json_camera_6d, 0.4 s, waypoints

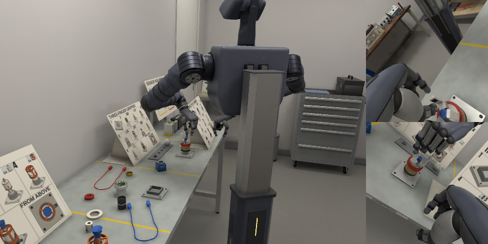R 217 74 1680, -3 96 27, -95 -11 29, 16, tips 15 25 124, 15 69 126, 7 43 74, -10 40 66, -21 39 60. L 36 61 1637, 1 98 22, -71 -14 68, 11, tips 15 -28 125, 15 -66 126, 7 -43 67, -10 -41 61, -22 -40 55. Base. Camera 632, 2 -96 -26
{"right": {"position": [0.217, 0.074, 1.680], "rotation": [-0.305, 0.248, -0.920, -0.952, -0.107, 0.287], "gripper": 0.016, "thumb": [0.015, 0.025, 0.124], "index": [0.015, 0.069, 0.126], "middle": [0.007, 0.043, 0.074], "ring": [-0.010, 0.040, 0.066], "little": [-0.021, 0.039, 0.060]}, "left": {"position": [0.036, 0.061, 1.637], "rotation": [-0.699, 0.163, -0.696, -0.715, -0.144, 0.684], "gripper": 0.011, "thumb": [0.015, -0.028, 0.125], "index": [0.015, -0.066, 0.126], "middle": [0.007, -0.043, 0.067], "ring": [-0.010, -0.041, 0.061], "little": [-0.022, -0.040, 0.055]}, "base": [0.000, 0.000, 0.000]}

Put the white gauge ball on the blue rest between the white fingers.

{"right": {"position": [0.217, 0.074, 1.680], "rotation": [-0.304, 0.246, -0.920, -0.952, -0.110, 0.285], "gripper": 0.015, "thumb": [0.015, 0.025, 0.125], "index": [0.015, 0.068, 0.125], "middle": [0.007, 0.044, 0.074], "ring": [-0.010, 0.040, 0.066], "little": [-0.021, 0.039, 0.059]}, "left": {"position": [0.031, 0.039, 1.641], "rotation": [-0.648, 0.179, -0.740, -0.761, -0.144, 0.632], "gripper": 0.012, "thumb": [0.015, -0.028, 0.125], "index": [0.015, -0.066, 0.125], "middle": [0.007, -0.044, 0.072], "ring": [-0.010, -0.039, 0.065], "little": [-0.022, -0.040, 0.059]}, "base": [0.000, 0.000, 0.000]}
